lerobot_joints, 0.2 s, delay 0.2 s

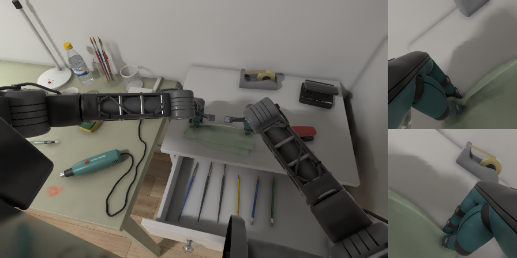R joints 19 30 -40 88 12 -55 41, 564 -201 875, -1 1 -100, 100 0 -1, 1, tips 15 31 124, 20 46 124, 4 47 125, -12 47 122. L joints 49 11 -84 71 16 -62 77, 560 -26 876, -2 0 -100, -100 1 2, 0, tips 14 -35 125, 22 -50 126, 5 -49 126, -12 -47 122. Torso joints 598. Base. Camera 70 -158 1523, 57 17 -80, 22 -97 -5
{"right_j1.pos": 19.0, "right_j2.pos": 29.6, "right_j3.pos": -39.9, "right_j4.pos": 87.9, "right_j5.pos": 12.3, "right_j6.pos": -55.4, "right_j7.pos": 40.6, "right_grip.pos": 1, "right_thumb_x.pos": 14.8, "right_thumb_y.pos": 30.7, "right_thumb_z.pos": 123.8, "right_index_x.pos": 20.4, "right_index_y.pos": 45.5, "right_index_z.pos": 124.0, "right_middle_x.pos": 4.4, "right_middle_y.pos": 47.0, "right_middle_z.pos": 124.9, "right_ring_x.pos": -12.3, "right_ring_y.pos": 46.9, "right_ring_z.pos": 121.9, "left_j1.pos": 48.8, "left_j2.pos": 11.0, "left_j3.pos": -84.3, "left_j4.pos": 71.5, "left_j5.pos": 15.6, "left_j6.pos": -62.3, "left_j7.pos": 76.8, "left_grip.pos": 0, "left_thumb_x.pos": 14.5, "left_thumb_y.pos": -35.3, "left_thumb_z.pos": 125.3, "left_index_x.pos": 22.1, "left_index_y.pos": -50.0, "left_index_z.pos": 125.6, "left_middle_x.pos": 4.7, "left_middle_y.pos": -48.6, "left_middle_z.pos": 126.5, "left_ring_x.pos": -12.3, "left_ring_y.pos": -46.7, "left_ring_z.pos": 121.8, "t1.pos": 597.6, "forward.pos": 0.0, "left.pos": 0.0, "turn_left.pos": 0.0}

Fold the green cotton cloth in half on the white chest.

{"right_j1.pos": 18.8, "right_j2.pos": 29.9, "right_j3.pos": -39.7, "right_j4.pos": 88.7, "right_j5.pos": 12.3, "right_j6.pos": -56.0, "right_j7.pos": 40.6, "right_grip.pos": 0, "right_thumb_x.pos": 16.0, "right_thumb_y.pos": 44.8, "right_thumb_z.pos": 119.7, "right_index_x.pos": 19.9, "right_index_y.pos": 38.6, "right_index_z.pos": 121.2, "right_middle_x.pos": 4.3, "right_middle_y.pos": 42.3, "right_middle_z.pos": 122.7, "right_ring_x.pos": -12.3, "right_ring_y.pos": 46.9, "right_ring_z.pos": 121.9, "left_j1.pos": 48.8, "left_j2.pos": 11.5, "left_j3.pos": -84.1, "left_j4.pos": 72.4, "left_j5.pos": 15.8, "left_j6.pos": -63.0, "left_j7.pos": 76.6, "left_grip.pos": 0, "left_thumb_x.pos": 16.5, "left_thumb_y.pos": -54.4, "left_thumb_z.pos": 118.3, "left_index_x.pos": 20.1, "left_index_y.pos": -40.0, "left_index_z.pos": 121.6, "left_middle_x.pos": 4.9, "left_middle_y.pos": -42.2, "left_middle_z.pos": 123.4, "left_ring_x.pos": -12.3, "left_ring_y.pos": -46.6, "left_ring_z.pos": 121.8, "t1.pos": 597.2, "forward.pos": -0.1, "left.pos": 0.0, "turn_left.pos": 0.0}
